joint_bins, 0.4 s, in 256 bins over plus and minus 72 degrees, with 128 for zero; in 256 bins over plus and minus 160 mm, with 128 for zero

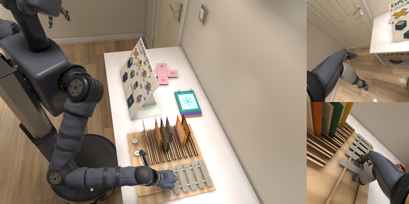R joints -51 14 65 113 58 -55 -13, 138 -607 27, 3 -2 -100, 82 -57 3, 31, tips 15 24 124, 24 70 125, 6 70 125, -10 40 66, -21 39 60. L joints 61 124 -40 142 101 -59 30, 317 374 342, 0 0 -100, -100 0 0, 96, tips 15 12 123, 21 -106 124, 4 -106 125, -13 -107 122, -28 -104 102. Torso joints 719. Base. Camera -168 -729 1002, 50 38 -78, 66 -75 6

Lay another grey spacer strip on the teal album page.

128 128 128 128 128 128 128 82 128 128 128 128 128 128 128 128 128 128 128 128 128 128 128 128 128 128 128 128 128 128 255 128 128 128 128 128 128 128 128 128 128 128 128 128 128 128 128 128 128 128
